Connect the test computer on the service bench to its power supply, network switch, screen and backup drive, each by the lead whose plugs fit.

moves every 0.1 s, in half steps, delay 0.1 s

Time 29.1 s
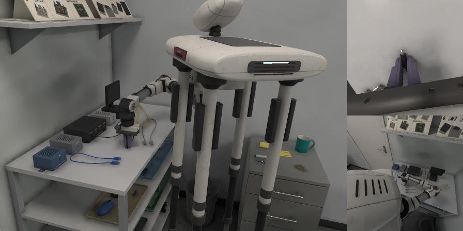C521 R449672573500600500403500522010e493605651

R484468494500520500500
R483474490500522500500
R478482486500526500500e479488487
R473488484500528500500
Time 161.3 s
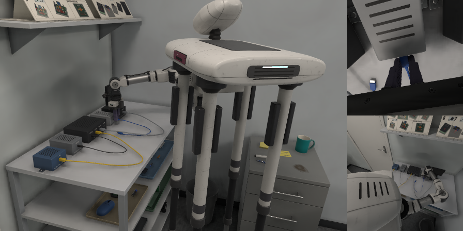C521 R421664646502600501527499596015e509592658

R491500504
R489500505
R489500505
R486500504e494494496
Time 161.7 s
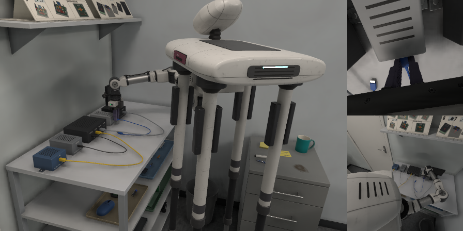C521 R420664646502600500527500596015e508593658

R486500504
R488500503
R491500504
hold
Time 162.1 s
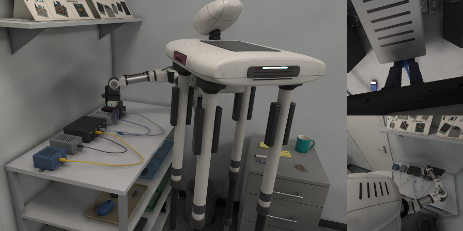C521 R420664646502600500527500596015e507592657

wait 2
R493500503
R496500502
R500500500
hold
R502500499
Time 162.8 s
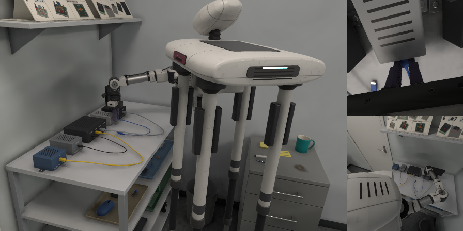C521 R420664646501600500527500596015e508592658

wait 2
R500500500500500500505
hold
R500500500500500500514
R498500501500500500508
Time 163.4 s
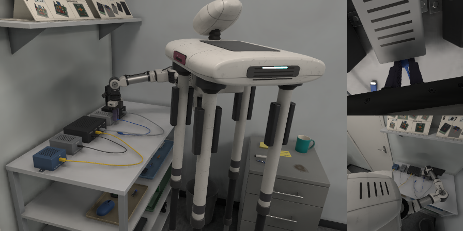C521 R420664646500600500527500596015e508592658

hold
hold
hold
hold
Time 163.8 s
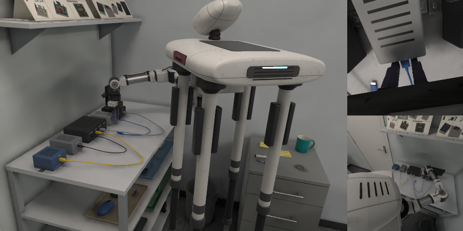C521 R419664646500600500527500596023e508592658

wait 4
R502486499
R504472498500502500500
R508470494500504500500
R511478486500508500500
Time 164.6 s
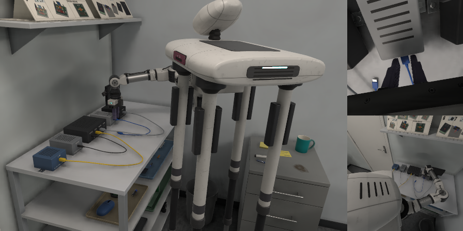C521 R420661646500600500528500596023e509591658

R514484468501512502500e512480501
R517490449500516500500
R521496434500520500500
R521500429498520501500e504486498
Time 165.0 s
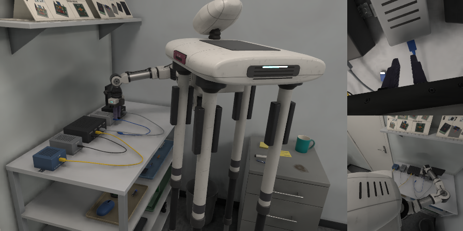C521 R423658638500600501537499593023e511587658

R522500436498518501500
R520502443499518498500
R519508444499518498500
R519512444500516500500
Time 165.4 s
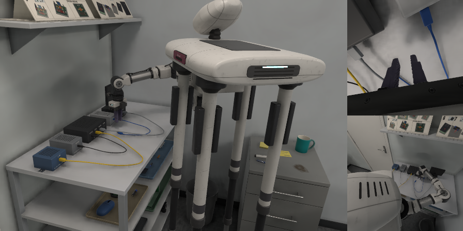C521 R427658625500600501549500587023e511585658

R517514451498514501500e495494498
R515514460498512501500
R511512471500510500500
R507510477500506500500
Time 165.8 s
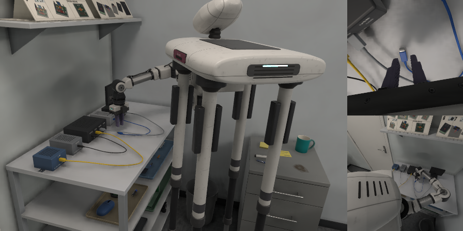C521 R431661616499600500558500582023e510584657

R503506488
hold
hold
hold
R502504499
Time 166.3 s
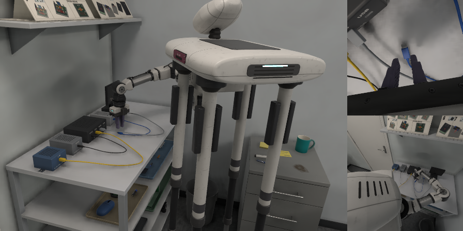C521 R431662614499600500559500581023e509585657

R502508499
R503516501500498500500
R503522503
R503526501500498500500
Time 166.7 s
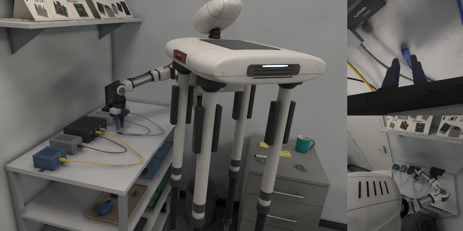C521 R432665614499600500558500581023e509586657

R500524500500498500500
R499524498
R499524498e495508498
R500520500
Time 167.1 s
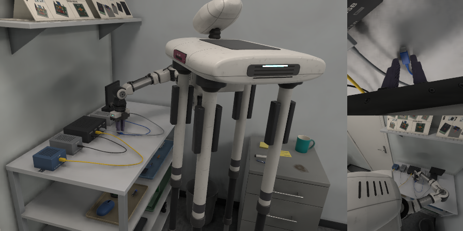C521 R432670614500600500558500582023e508589658

R500512500
hold
R500502500
hold
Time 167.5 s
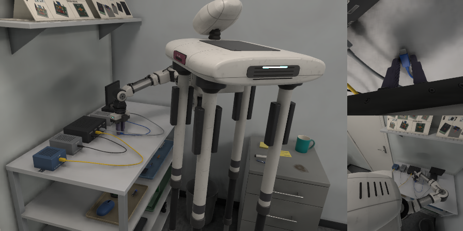C521 R432672614500600500558500582023e508590657

hold
R500500500500500500477
hold
hold
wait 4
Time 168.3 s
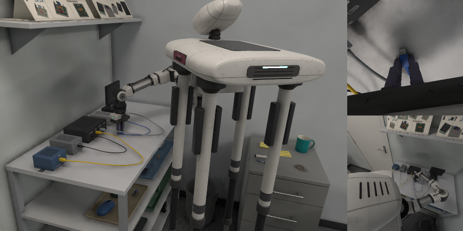C521 R432672614500600500558500582015e508590657

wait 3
R498494501500496500500
R497486503500494500500
R494480505500490500500
R492478506500488500500
R485480507500484500500
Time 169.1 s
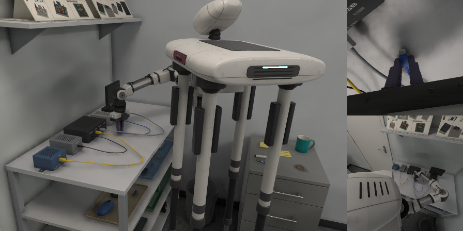C521 R431670614499600500554500584015e508589657

R480484504500482500500
R475486502500480500500
R470486502500478500500e478494490
R467488504500478500500
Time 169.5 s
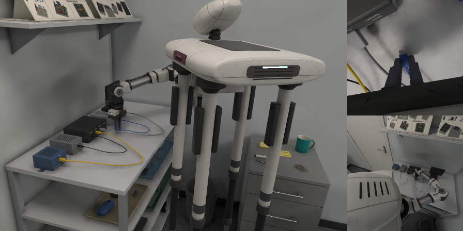C521 R427666615499600500543500590015e506589656

R466492507500482500500
R468498506500486500500
R470500507501490502500
R474500505503494501500
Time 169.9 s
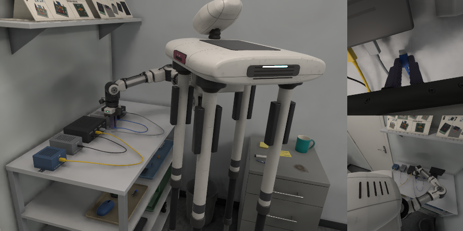C521 R421664616500600500531500595015e501589654

R476498506502496499500
R480500504500498500500
R486500504
R492500501
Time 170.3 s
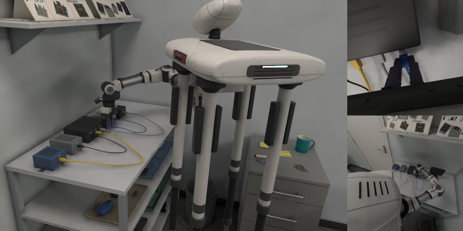C521 R416664617500600500527500596015e498590653

hold
hold
hold
R498500501
R496500502
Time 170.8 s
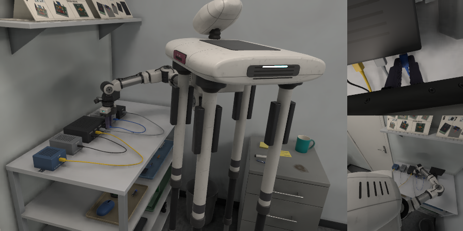C521 R415664618499600500527500596015e497591652

R495500502
R495500502
R494500501
R494500501
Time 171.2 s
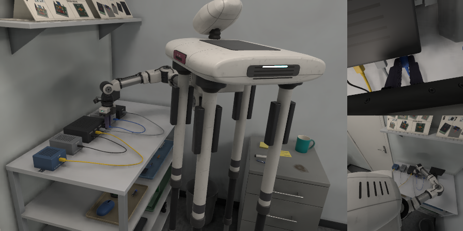C521 R414664618499600500528500596015e497591652

R495500502
R495500502
hold
hold
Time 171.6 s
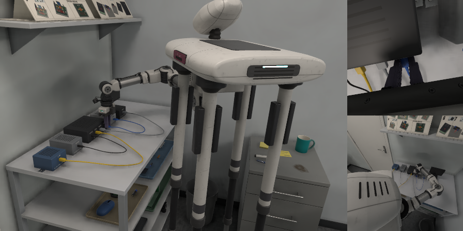C521 R413664618500600500527500596015e496591652

hold
R495500502
R493500503
R491500504
R491500504
R488500503
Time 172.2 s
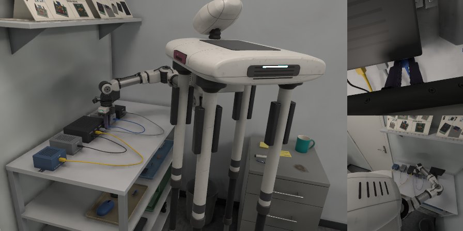C521 R413664618500600500527500596015e495591651

R486500504e493494494
R486500504
R488500503
R488500503
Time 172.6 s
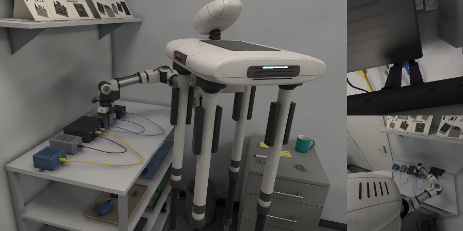C521 R412664618501600500527500596015e494591651

hold
hold
R493500503
R495500502
R496500502
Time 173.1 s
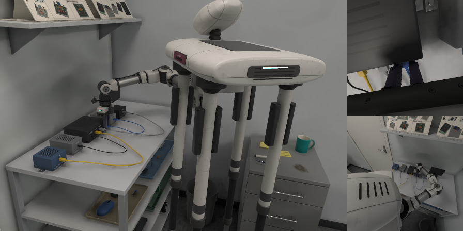C521 R411664618501600500528500596015e494591651

R501500502
hold
R502500499
hold
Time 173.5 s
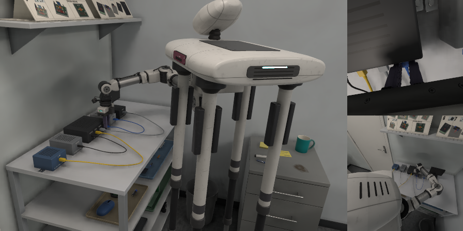C521 R411664618499600500527500596015e495591651

hold
R502500499500498500505
R500500500
R500500500499500498514
R500500500499500498508
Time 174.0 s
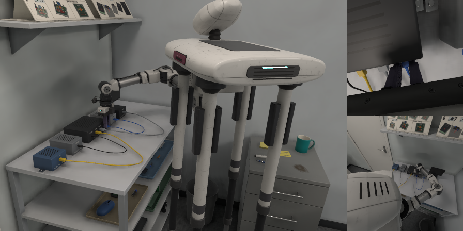C521 R411664619499600500527500596022e495591651

hold
R498500501
hold
hold
